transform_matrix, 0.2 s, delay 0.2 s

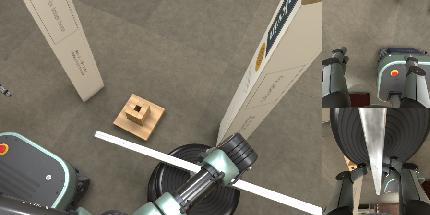R 394 -609 450, -8 24 -97, -99 -11 5, 19, tips 0 -18 144, 12 18 146, -12 18 146. L 329 238 387, 0 0 -100, 0 -100 0, 126, tips 0 75 145, 12 -74 147, -12 -74 147. Camera 192 -593 1243, 38 21 -90, 47 -88 -1
right matrix: 0.091 -0.993 -0.078 0.394 -0.964 -0.108 0.244 -0.609 -0.251 0.053 -0.967 0.450; gripper: 0.019; thumb: 0.000 -0.018 0.144; index: 0.012 0.018 0.146; middle: -0.012 0.018 0.146
left matrix: 1.000 0.000 -0.002 0.329 0.000 -1.000 0.002 0.238 -0.002 -0.002 -1.000 0.387; gripper: 0.126; thumb: 0.000 0.075 0.145; index: 0.012 -0.074 0.147; middle: -0.012 -0.074 0.147

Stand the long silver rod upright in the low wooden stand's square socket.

right matrix: 0.251 -0.967 -0.033 0.439 -0.966 -0.249 -0.064 -0.553 0.054 0.048 -0.997 0.496; gripper: 0.004; thumb: 0.000 0.011 0.128; index: 0.012 -0.006 0.136; middle: -0.012 -0.006 0.135
left matrix: 1.000 0.000 -0.001 0.329 0.000 -1.000 0.001 0.238 -0.001 -0.001 -1.000 0.387
